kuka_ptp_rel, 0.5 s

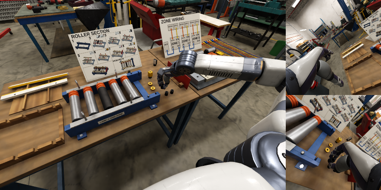R joints 91 80 -99 118 59 -56 51, 518 -361 98, 0 1 -100, 100 -3 0, 12, tips 15 31 124, 24 58 125, 6 57 125, -10 43 56, -22 42 51. L joints 97 98 -58 129 81 -68 35, 441 395 374, 42 0 -91, -91 0 -42, 96, tips 15 12 123, 21 -106 124, 4 -106 125, -13 -107 122, -28 -104 102. Torso joints 684. Base. Camera 121 -36 546, 61 -31 -72, -45 -89 0

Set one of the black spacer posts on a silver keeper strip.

R: PTP_REL {A1 5.52, A2 -6.40, A3 4.54, A4 5.44, A5 2.08, A6 -14.69, A7 11.70}
R: GRIP(0.0)
L: PTP_REL {A1 0.55, A2 -0.64, A3 0.14, A4 -0.54, A5 0.22, A6 -0.80, A7 -0.19}
SET_torso({t1 -4.0})
